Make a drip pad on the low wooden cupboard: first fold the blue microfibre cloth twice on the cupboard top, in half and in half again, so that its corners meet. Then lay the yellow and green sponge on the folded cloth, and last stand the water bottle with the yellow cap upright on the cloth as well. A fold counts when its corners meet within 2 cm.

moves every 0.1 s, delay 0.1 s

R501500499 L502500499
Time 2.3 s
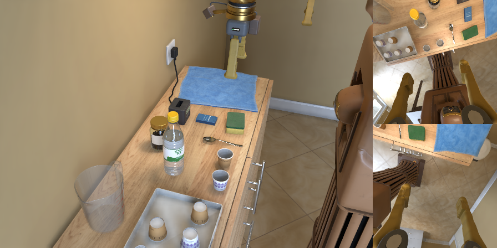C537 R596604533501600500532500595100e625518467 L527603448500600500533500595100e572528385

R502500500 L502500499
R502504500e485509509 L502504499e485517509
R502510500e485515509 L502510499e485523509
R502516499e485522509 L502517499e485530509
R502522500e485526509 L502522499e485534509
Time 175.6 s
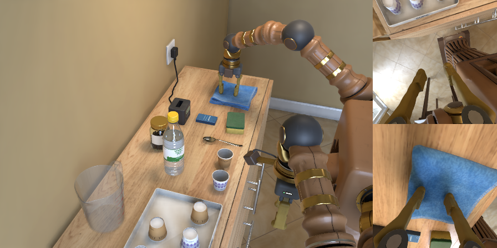C537 R540690560501600501595500470044e586604503 L546651371500600500533500594040e558622300

R502484495
R502483492500500500510
R502483487500499500500
R502483482500498501506
R501486478
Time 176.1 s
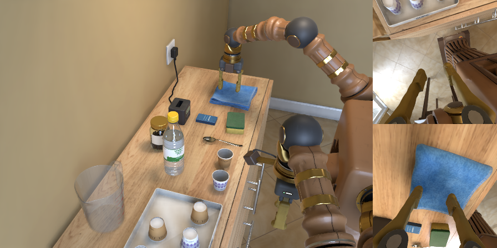C537 R540684557501600501596500471058e588599499 L546651371500600500533500594040e558622300

R501488476500497500506
R501492472500497500500
R502495468499496500507
R503497461499496500500
R505498455500495500506
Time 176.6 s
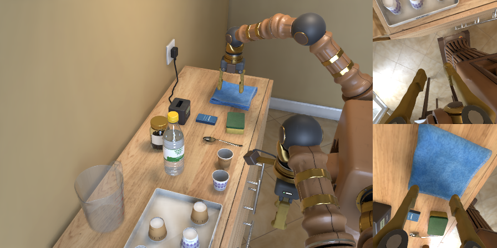C537 R540680545500600501597500475073e590594490 L546651371500600500533500594040e558622300

R506497450500495500500e495498468
R506496448500495500504
R506497449499495499500
R505498452499495499500e501497481
R504499458e501498489
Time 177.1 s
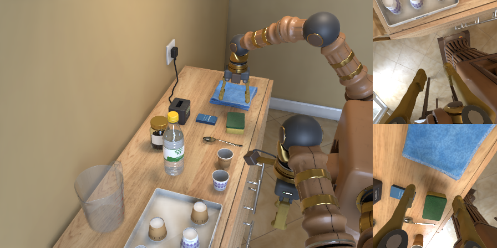C537 R542679524500600501598500482083e594588474 L546651371500600500533500594040e558622301

R503500466500498500500e500499496
R502503475e496503503
R501508481499499500505
R502513487
R502517491
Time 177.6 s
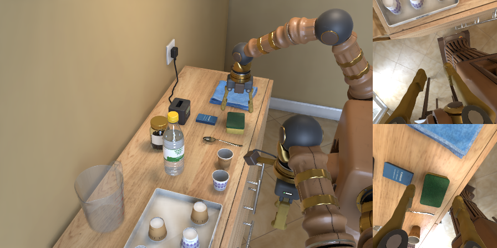C537 R542681512501600501599500485087e597586471 L546651371500600500533500594040e558622300

R502517495500500500497
R502517497
R501516499
R501516499
R501515500
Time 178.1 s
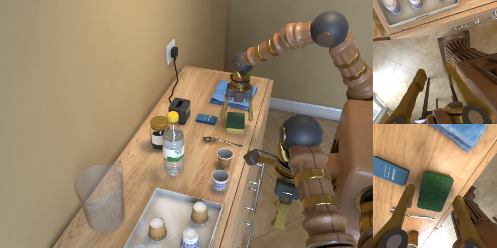C537 R542689510501600501599499485085e594588472 L546651371500600500533500594040e558622300

R501513499
R501510499
R502507499
R502504500
hold
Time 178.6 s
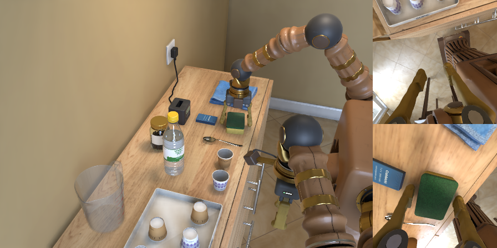C537 R542694510501600501599499485085e592589473 L546651371500600500533500594040e558622300

hold
hold
R501499500500500501487
hold
hold
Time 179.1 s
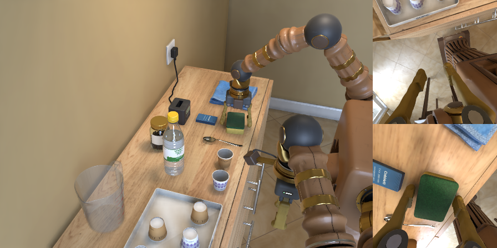C537 R542694510500600501599500485072e592589473 L546651371500600500533500594040e558622300

R502499499
R502499499500500500491
hold
hold
hold
R501499499500500500495
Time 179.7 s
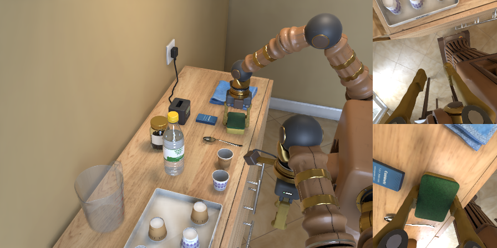C537 R542694510500600501599500486064e592589473 L546651371500600500533500594040e558622300

hold
hold
hold
hold
hold
R502500500500500500493
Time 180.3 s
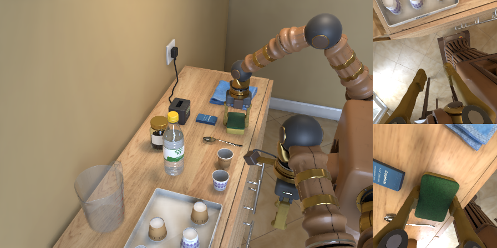C537 R542694510500600501599500486059e592589473 L546651371500600500533500594040e558622300

hold
hold
hold
hold
hold
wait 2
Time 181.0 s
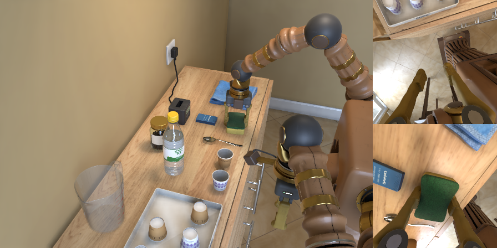C537 R542694510500600501599500486053e592589473 L546651371500600500533500594040e558622300

R502495500
R502491500
R502486500
R501484501
R501482504
R501481507500501500500
